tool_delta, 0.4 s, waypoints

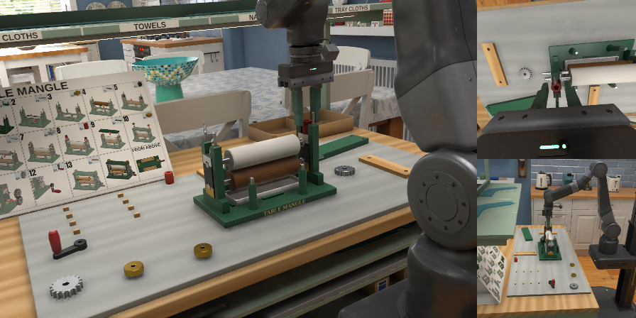R 131 234 933, 0 100 0, -87 0 -49, 32. Base. Camera 1184, -2 32 95, 100 7 0

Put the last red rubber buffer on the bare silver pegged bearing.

R489513460500500500505 B500500500
